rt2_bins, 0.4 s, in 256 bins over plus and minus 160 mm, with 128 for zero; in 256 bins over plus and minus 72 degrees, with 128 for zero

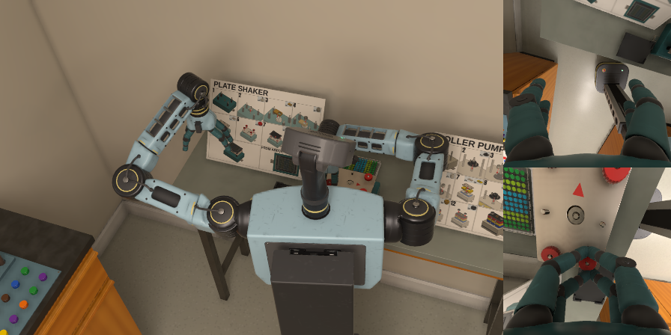R 436 -7 104, 0 0 -100, -100 6 0, 0, tips 19 -3 130, 19 5 130, -19 6 132, -19 0 127. L 379 347 344, 0 0 -100, 0 -100 0, 112, tips 19 66 131, 19 -66 131, -19 -66 131, -19 66 131. Base. Camera -830 -96 1638, 64 17 -75, 12 -99 -12

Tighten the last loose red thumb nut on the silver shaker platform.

0 128 128 128 128 128 39 254 128 128 128 128 128 128 128 128 127 128 128 128 128 128 128 128 128 128 0 128 128 128 128 128 128 128 128 128 128 128 128 128 128 128
